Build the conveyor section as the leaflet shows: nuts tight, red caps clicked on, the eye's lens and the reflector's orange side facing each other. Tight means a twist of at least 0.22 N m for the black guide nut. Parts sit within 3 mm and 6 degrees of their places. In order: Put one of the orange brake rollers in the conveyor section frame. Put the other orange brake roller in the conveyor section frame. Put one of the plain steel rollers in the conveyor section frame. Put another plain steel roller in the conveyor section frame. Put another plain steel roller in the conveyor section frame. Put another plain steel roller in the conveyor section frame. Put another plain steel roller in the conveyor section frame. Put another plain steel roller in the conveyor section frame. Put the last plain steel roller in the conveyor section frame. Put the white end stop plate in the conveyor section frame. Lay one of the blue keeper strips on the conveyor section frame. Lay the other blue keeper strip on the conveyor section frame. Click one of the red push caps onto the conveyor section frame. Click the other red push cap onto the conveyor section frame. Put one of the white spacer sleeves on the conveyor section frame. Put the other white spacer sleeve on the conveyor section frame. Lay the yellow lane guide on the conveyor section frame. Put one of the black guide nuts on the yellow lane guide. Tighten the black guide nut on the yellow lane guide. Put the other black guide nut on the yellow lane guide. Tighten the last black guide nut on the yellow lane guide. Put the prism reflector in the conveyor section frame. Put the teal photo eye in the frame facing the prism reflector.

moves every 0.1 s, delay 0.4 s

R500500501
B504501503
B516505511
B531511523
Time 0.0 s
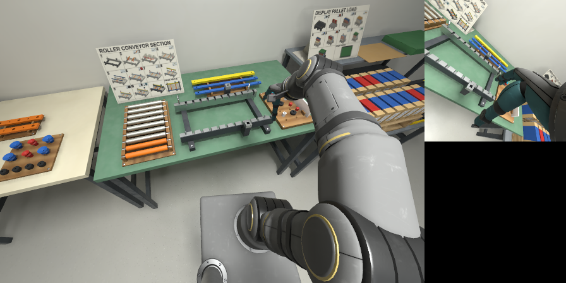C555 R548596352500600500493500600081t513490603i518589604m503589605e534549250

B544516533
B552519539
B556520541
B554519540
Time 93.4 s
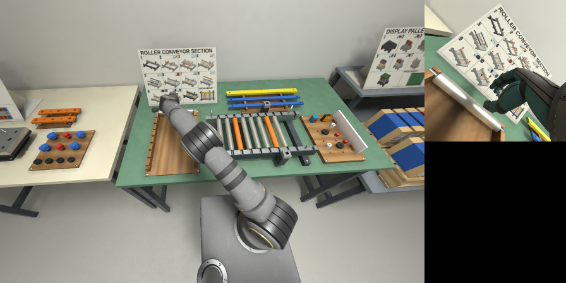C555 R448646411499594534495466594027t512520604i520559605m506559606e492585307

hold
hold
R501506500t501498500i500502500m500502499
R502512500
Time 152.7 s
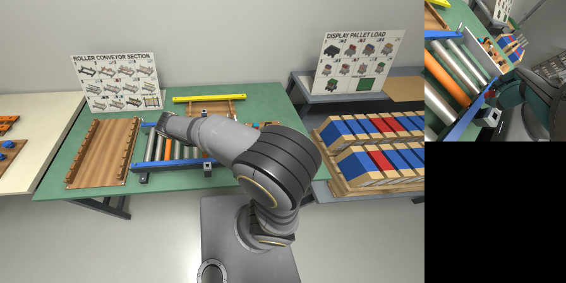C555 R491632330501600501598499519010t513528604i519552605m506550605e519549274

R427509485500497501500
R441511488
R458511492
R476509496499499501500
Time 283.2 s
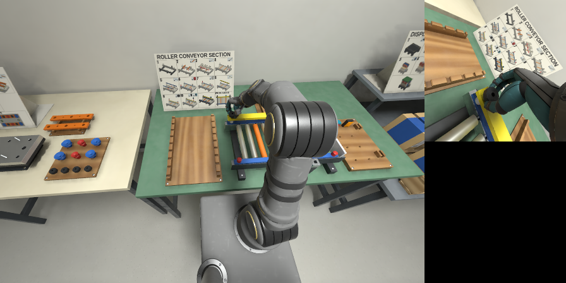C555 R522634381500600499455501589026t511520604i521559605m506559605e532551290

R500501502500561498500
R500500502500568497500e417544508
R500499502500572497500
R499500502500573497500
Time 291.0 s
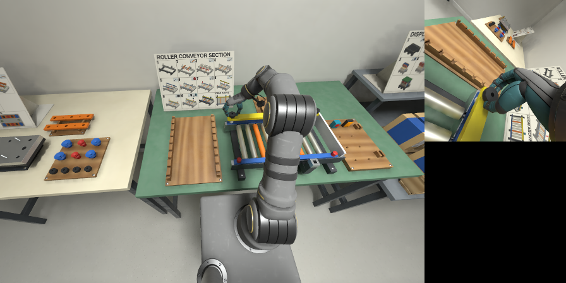C555 R522634382501600500402501519027t512519605i520558605m506558605e538561307

R499500500501552500500
R499501500501547500500e472498487
R499501501501545499500
R499501501500548499500
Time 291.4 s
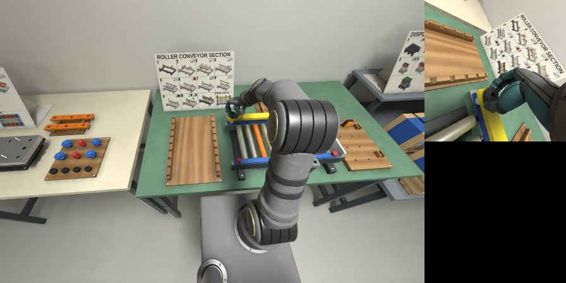C555 R522634382500600499438501578027t512520604i520559605m505559605e534552292

R499501501499556498500t503516496i499490498m500491497
R500500501499565498500
R500499502500570497500
R500499502500572497500
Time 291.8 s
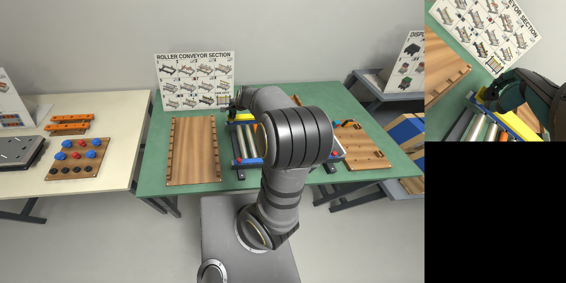C555 R522634381499600499495500600027t512521604i520560605m505559605e526550286

R499500502500573497500
R500500501499573498500
R500500501499573498500
R500500501498569499500
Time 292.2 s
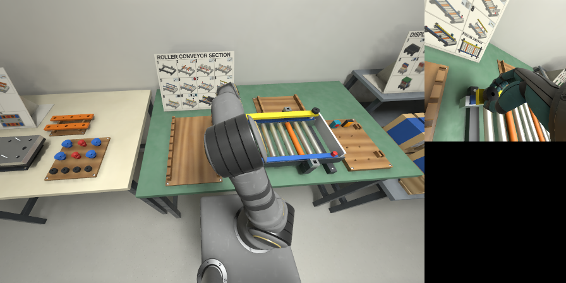C555 R522634381497600499556502583026t512520604i521559605m505559605e505558287

R500501501498561499500t505518495i498492498m500493498
R500501501498548499500
R500501501498529499500
hold
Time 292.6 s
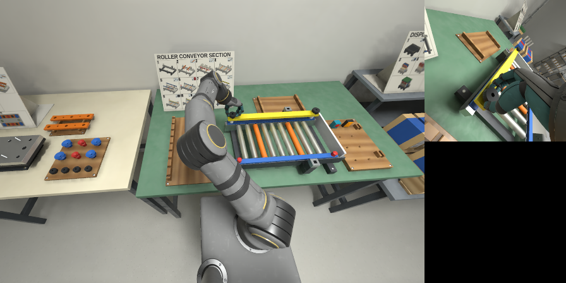C555 R522634382499600501599501514027t511519604i521558605m505558605e493575300

R501500500499504500500t506517496m500492497
hold
hold
R501500501500500500500
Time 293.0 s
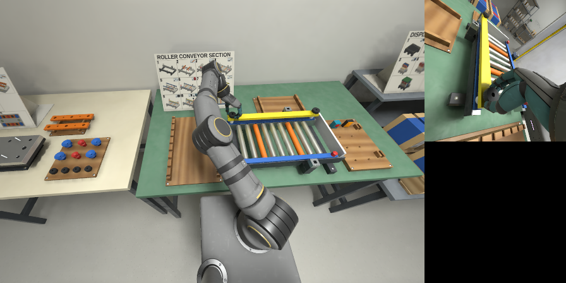C555 R522634382500600501584500446027t511520604i520559605m505559605e499586315

hold
hold
hold
Rt505516496m500493498
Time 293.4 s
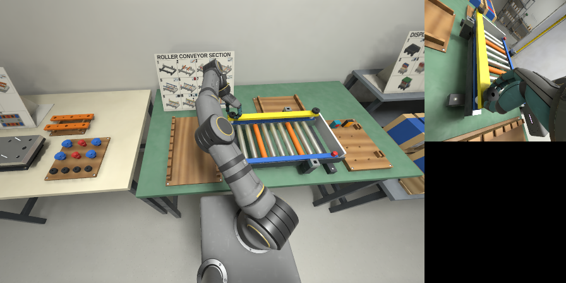C555 R522634382500600501582500443027t512520604i520559605m505559605e500587316

Rt502508498i500496499m500496499
Rt500499500i500501500m500500501
R501500501498499500500m500501500
Rt500498500i500502500m500502500
Rt501498500i500502500m500502499
Rt501497500i500503500m500503499
R500500500
Ri500501500
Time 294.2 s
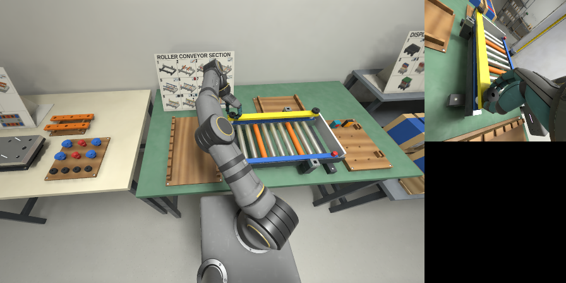C555 R522634382500600501582501443029t511518604i520560605m505560606e500587316

R500500500500490500500
R501500500500474500500
R501500499501455500500
R500499499501441500500t501500500
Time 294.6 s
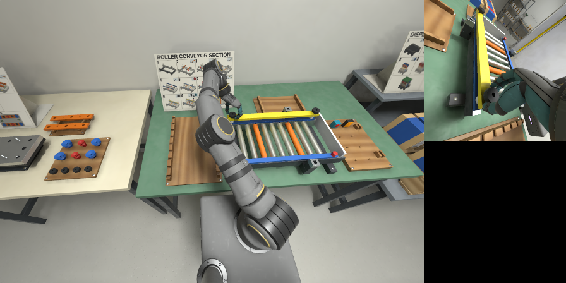C555 R522634382500600500582500443036t512515604i520563605m505563605e501587316

R500499499501432499500
R500499499500428499500
R500500499500427499500
R500500499500427499500
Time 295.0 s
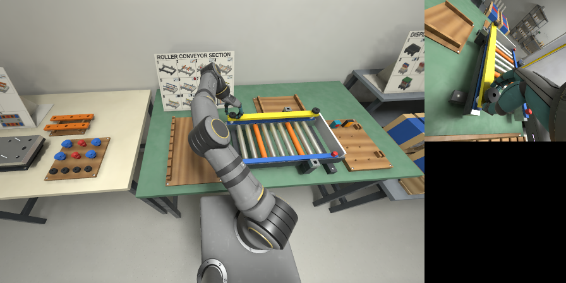C555 R522634382499600500596501471036t512515604i520564605m505564605e497583311

R500501499500427500500
R500502499500427501500
R500500499501432501500
R500497500502441501500
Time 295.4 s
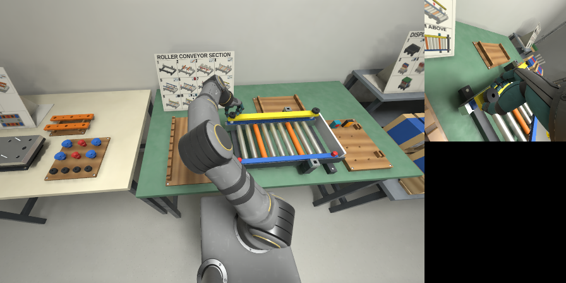C555 R522634382500600500587500549036t513515604i520563605m505564605e496568293

R501495500502449500500m500500501
R501495501502453500500
R502496501501453501500
R501496502501446502500
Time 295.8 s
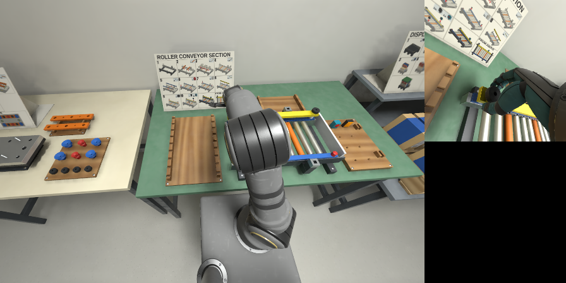C555 R522636381500600498525502597036t513515604i520563605m505564605e515553287

R500497502501437502500
R499497503501430502500
R499497503501427503500e514525547
R500498502500427503500
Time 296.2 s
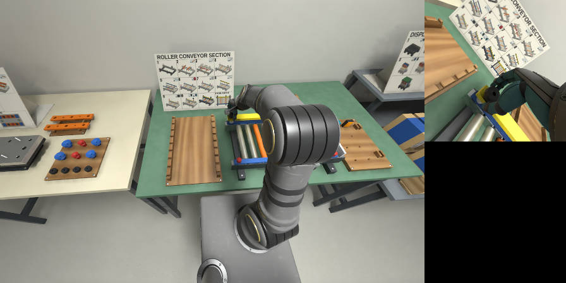C555 R522635381501600499477502597036t513515604i520563605m505564606e531550288

R501499501500427502500
R501500500500427501500
R502500500500428501500
R502500500499435501500
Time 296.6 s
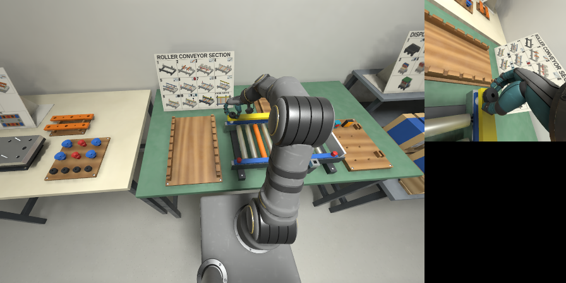C555 R522634382501600500412501548036t513515604i520563605m505564606e537555299

R502500500499445501500
R501500500499464500500
R501500500499481500500
hold
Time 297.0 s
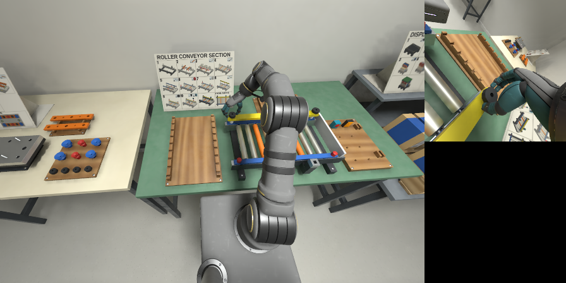C555 R522634382501600501403501477036t513515604i520563605m505564606e539568315

hold
hold
hold
Rt500505500i500495500m500494500
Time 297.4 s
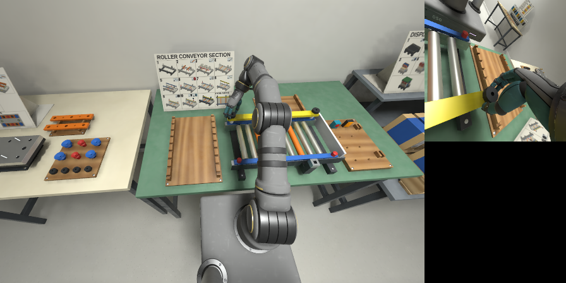C555 R522634382500600500426500432036t513515604i520563605m505564606e538580324

hold
Rt500505500i500495500m500494500
Rt500501500i500500499m500500499
Rt500505499i500497499m500496498
Rt500511498i499494499m500493498
Rt501516496i499491498m500491497
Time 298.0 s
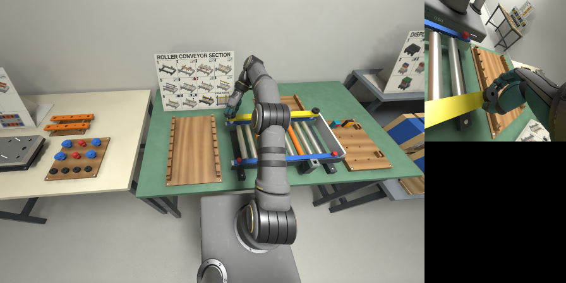C555 R522634382500600499427500432032t513517604i520562605m505561606e538581324

Ri499491498
Rt501516496i499490498m500491497
Ri499491498
R501499500500507500500
R501499500501522500500
R500499499501541500500
R500499499500557500500
R500499499500567500500e499450456
R500499499499571500500
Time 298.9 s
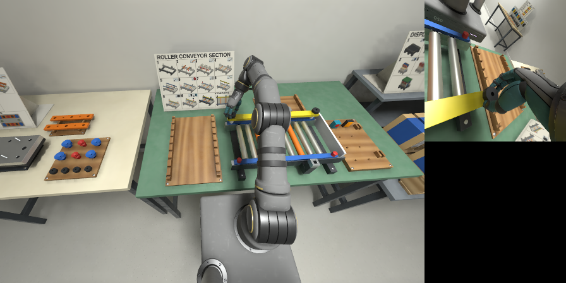C555 R522634382500600499426500433027t513520604i520560605m505559605e538581324

R500499499500573500500
R500500499500573500500
R500500499500572500500
R500500499500571500500
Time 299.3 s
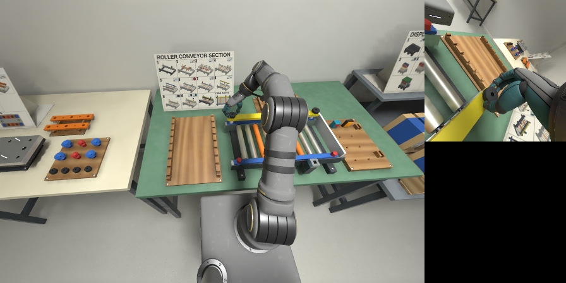C555 R522634382500600500404500472027t513519604i521559605m505558605e540568314

R500500499500566500500t504517496m500493498
R500500499500558500500
R500500499501550500500
R499500500501545500500
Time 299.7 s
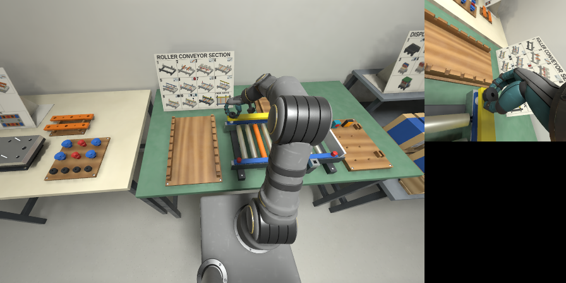C555 R522634382500600500415501552027t511519604i521558605m505558605e536555298

R498501500500544499500
R498502500499549499500e450509497
R499501501499558498500t505515496i498491498m500491497
R499500501500567498500
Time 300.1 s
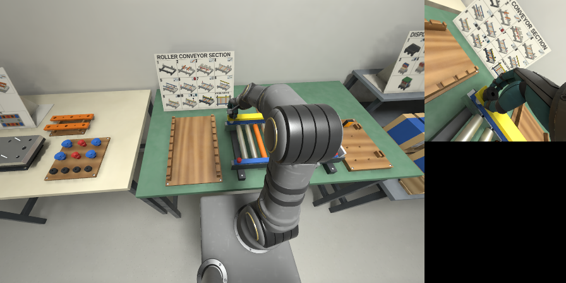C555 R522634381500600499473501596026t512520604i521559605m505559605e531550288

R499499501500572497500
R499499502500573497500
R499500502500573497500
R499500502500573498500
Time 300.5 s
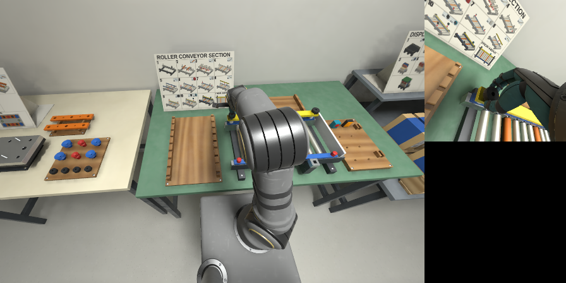C555 R522635381498600498534502594026t512520604i521559605m505559605e517552286

R499500502499573498500
R499500502499568499500
R500501502498559499500
R500500501498542500500
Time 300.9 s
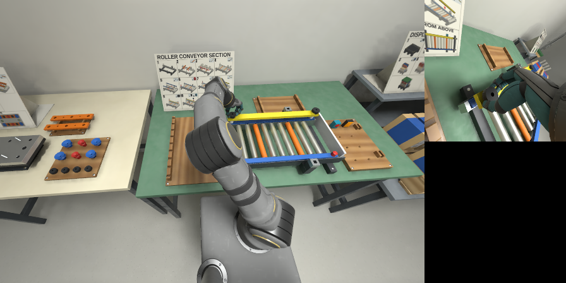C555 R522634381498600500588502548027t514519605i520559605m505558605e498566293

R500500501498524500500
R500500501499510500500
hold
hold
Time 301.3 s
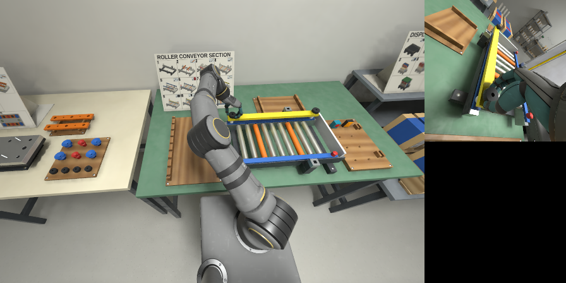C555 R522634382500600501595501469027t512519604i520559605m505558605e498581311

hold
R501500501500500500500
hold
hold
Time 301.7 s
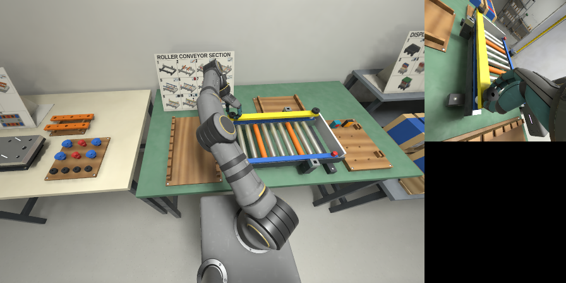C555 R522634382500600500582500443027t512519604i520559605m505558605e501586316

Rt505517495
Rt504514497i499494499m500494498
Rt502505499i500498499m500498499
R500500501499499499500t500499500i500501500m500501500
Rt500498500i500501500m500501500
Rt500498500i500502500m500501500
R501500501499499500500t500498500i500502500m500502500
Rt500497500i500503500m500503500
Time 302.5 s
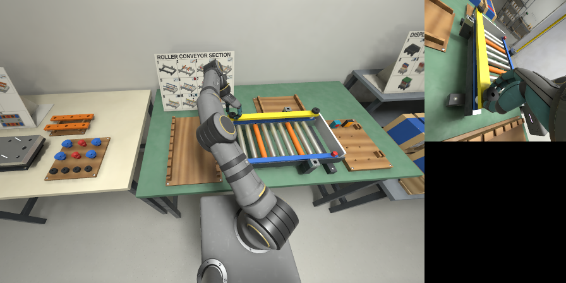C555 R522634382499600501582501442027t512519604i520559605m505559605e501585316

Ri500501500
R500500500500498500500
R500500500500485500500
R500500500500468500500t501500500i500501500
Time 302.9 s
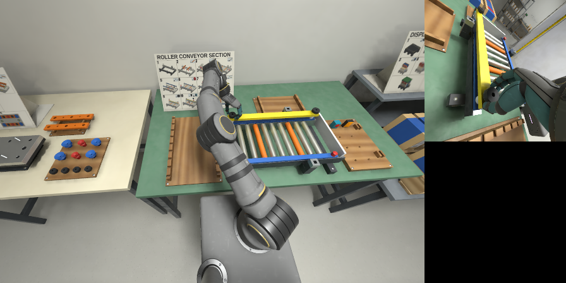C555 R522634382500600500582500443033t512517604i520562605m505562606e501586316

R500499499500450500500
R501499499500438500500
R501499498500430500500
R501499499500427500500
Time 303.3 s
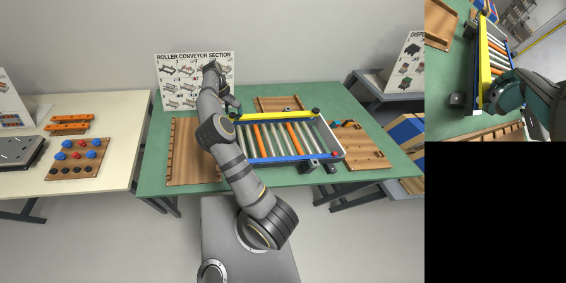C555 R522635382500600500587500450036t512515604i520563605m505564605e501585315

R500500498501426500500
R499500499501427500500
R499501499501428500500
R499501499500429500500
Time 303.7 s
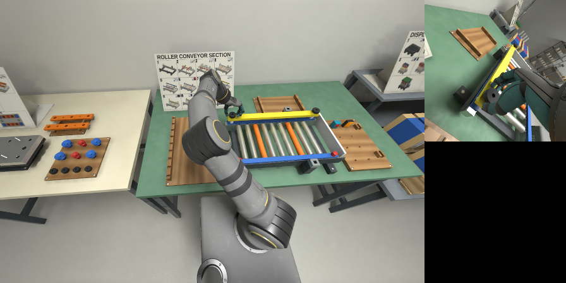C555 R522634382499600500599501516036t513515604i520564605m505564605e496573301

R500500500501436500500
R501497500502444501500
R502496501502451501500m501500500
R502496501501454500500
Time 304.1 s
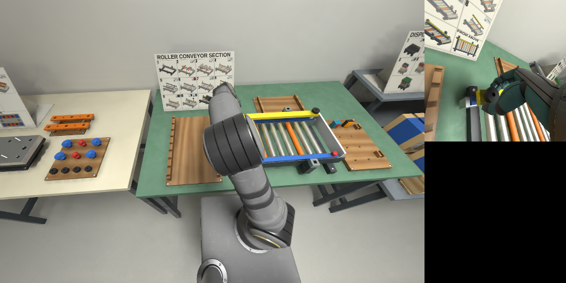C555 R522635382500600499554501584036t513515604i520564605m505564605e507557288

R501496502501452500500
R500497502501444501500
R500497502501435502500
R500497503501429503500
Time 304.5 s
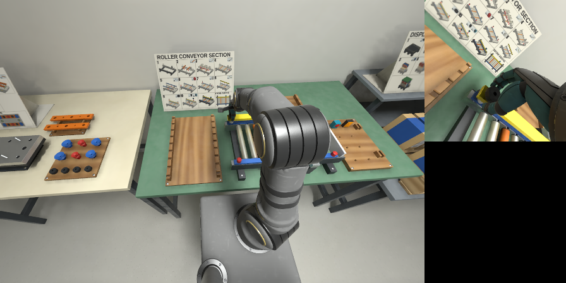C555 R522635381500600499493502600036t513515604i520564605m505564605e527550287

R500497503501427503500
R500498502500426503500e513534552
R501499501500426502500
R502500500499427501500
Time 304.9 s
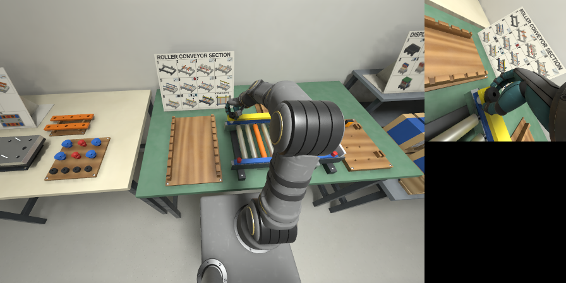C555 R522635381502600499443502582036t513515604i520564605m506564605e535552292

R502500500499430501500
R502500500499437501500
R501500500499449501500
R501500499499468500500
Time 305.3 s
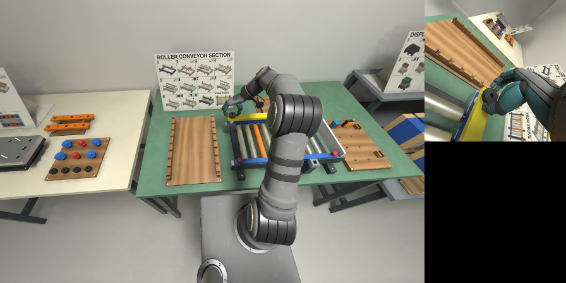C555 R522634382501600501400501502036t513515604i520564605m506563605e540561308

R501500499
hold
hold
hold
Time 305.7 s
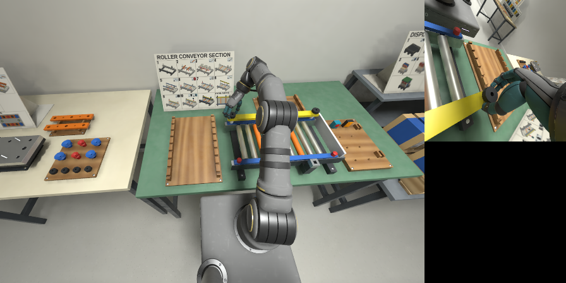C555 R522634382500600500422500437036t513515604i520564605m506563605e540577322

Rt500504500i500496500m500496500
Rt500505500i500495500m500495500
Rt500505500m500495500
Rt500504500m500495500
Rt500504499m500498499
Rt501510498i499495499m499495498
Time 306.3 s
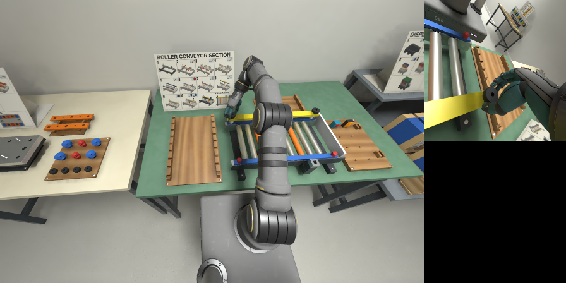C555 R522634382500600500427500432035t513515604i520563605m506563605e539581324

Rt501516496i499492498m499493497
hold
Rt501516496i499491498m500491497
hold
R500499500501505500500
R500499500501520500500
R500499500500537500500
R500499500500554500500
R500500500500565500500
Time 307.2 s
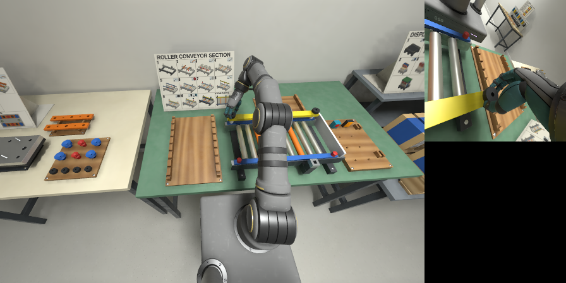C555 R522635382500600500427500432027t512520604i520559605m505558605e539581324

R500499500500571500500
R500500500500573500500
R500500499500573500500t502517496i499493499m499493498
R500500499500572500500
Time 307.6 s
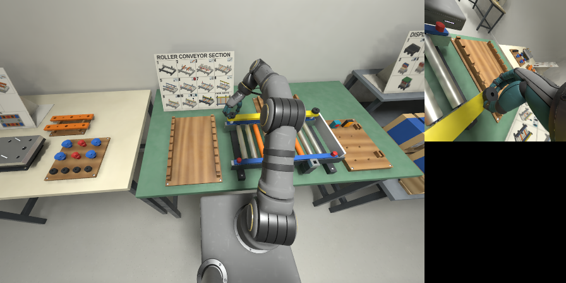C555 R522635382501600500405501468027t512519604i521559605m506558605e541573319

R501500499500570500500
R501501499500566500500
R500501499500559500500
R500501500501551499500
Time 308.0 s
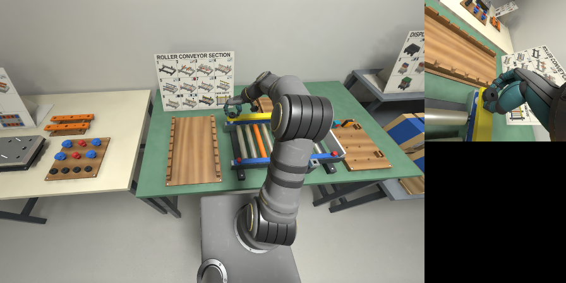C555 R522635382501600500413501549027t512519604i520558605m505558605e540558303

R499501500501545499500
R499501500500543499500e467502492
R499502500500545500500t504515496i498491497
R499501501499553499500
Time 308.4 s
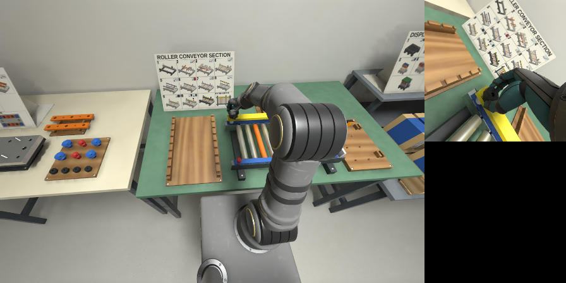C555 R522635381500600499469501595027t512520604i521559606m505559605e534551290

R500501501500562498500
R500500501500569497500
R500500501500572497500
R499500502499573497500
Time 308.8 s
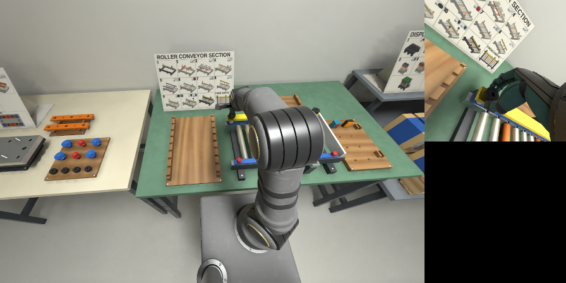C555 R522635381498600499513501599027t511520604i520559605m505559605e525551286

R499500502499573498500
R499500502499573498500
R500501501499571499500
R500501501498563499500
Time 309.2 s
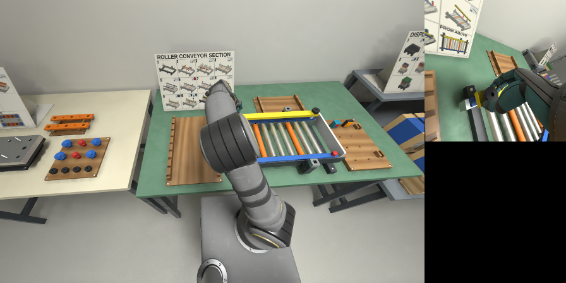C555 R522634382498600500577502564027t513519604i520559605m505558605e506558290

R500501501498550499500
R500501501498531499500
hold
R500500500499505500500
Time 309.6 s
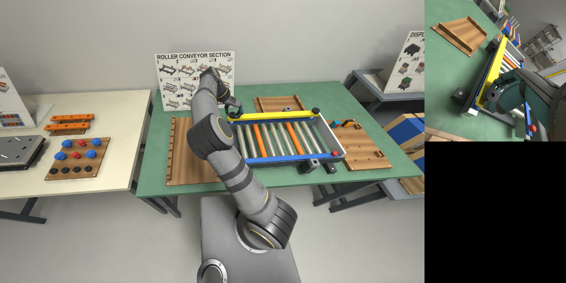C555 R522634382499600502597501476027t512519604i520559605m505558605e498575305

hold
hold
Rt503515497i499493499m501493498
Rt501507499i500497500m500497499
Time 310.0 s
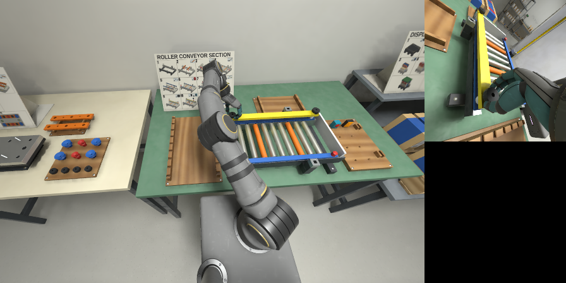C555 R522634382500600501583500444027t512519604i520559605m505558605e502584316

Rt500499500i500500499m499500500
Ri500501500m499501500
Rt500498500i500501500m500502500
Rt500498500i500502500m500502500
Rt500497500i500502500m500502500
Rt500498500
R501500500500499500500m500502500
R501500500500488500500t501499500m501502500
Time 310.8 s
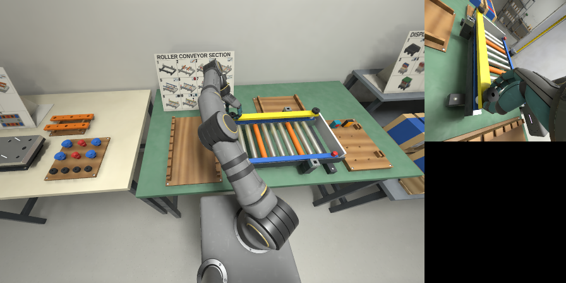C555 R522634382500600500582500443030t512518604i520561605m504560606e502584316

R501500500500472500500
R500499500500453500500t501500500e479470461
R500499500500439500500
R500499499500431500500
R500499499500428500500i500501500
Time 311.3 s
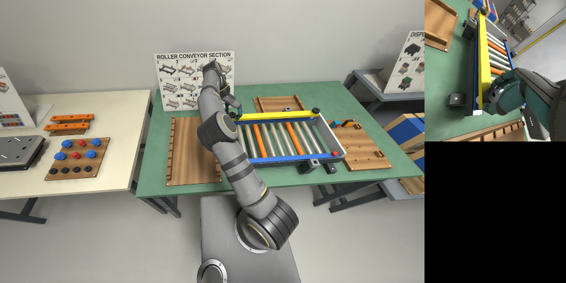C555 R522635382500600500586500448035t512515604i520563605m505563606e502584315

R501499498500427500500
R500500499501426500500
R500501499501427500500
R499502499500429501500
